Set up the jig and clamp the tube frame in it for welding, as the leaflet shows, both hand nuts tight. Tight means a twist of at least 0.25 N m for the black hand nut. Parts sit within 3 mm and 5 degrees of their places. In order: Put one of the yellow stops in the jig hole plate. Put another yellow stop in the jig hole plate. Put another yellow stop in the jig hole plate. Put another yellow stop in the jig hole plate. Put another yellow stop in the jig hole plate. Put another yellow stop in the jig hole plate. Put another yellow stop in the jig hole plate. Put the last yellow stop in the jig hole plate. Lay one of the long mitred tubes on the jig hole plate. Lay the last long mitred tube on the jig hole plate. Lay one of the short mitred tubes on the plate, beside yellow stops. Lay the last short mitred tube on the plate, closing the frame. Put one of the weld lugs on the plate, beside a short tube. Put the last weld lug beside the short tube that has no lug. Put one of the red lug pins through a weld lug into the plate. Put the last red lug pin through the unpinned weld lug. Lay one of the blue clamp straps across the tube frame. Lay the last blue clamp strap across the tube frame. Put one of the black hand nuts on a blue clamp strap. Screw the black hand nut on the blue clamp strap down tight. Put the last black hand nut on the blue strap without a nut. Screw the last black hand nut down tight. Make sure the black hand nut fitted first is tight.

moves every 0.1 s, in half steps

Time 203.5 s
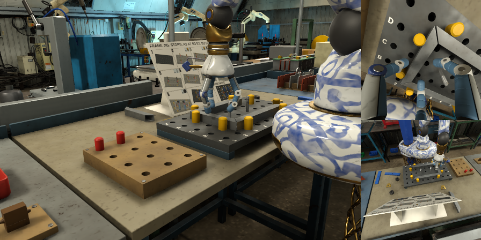C516 R525552450499600499571502571059t500463647i532519646m468519647e559422414

R485468508503472497500
R482488511501466499500
R479496511501464499500
R481496509500464500500
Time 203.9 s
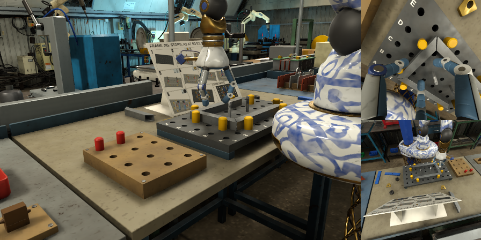C516 R522548452500600500553500585059t500463647i532519646m468519647e560422414

R482498508500464500500
R481498509501462501500
R481498509501462501500
R481496509501462501500
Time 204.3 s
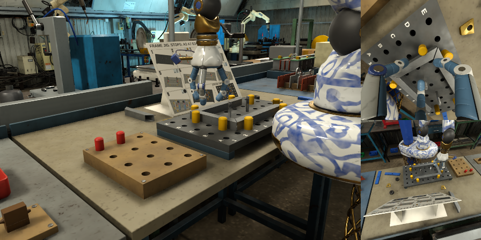C516 R518547454499600501528500596059t500463647i532519646m468519647e559423416

R482498511500464500500
R479498511500464500500
R481498512500464500500
R481496509501464501500
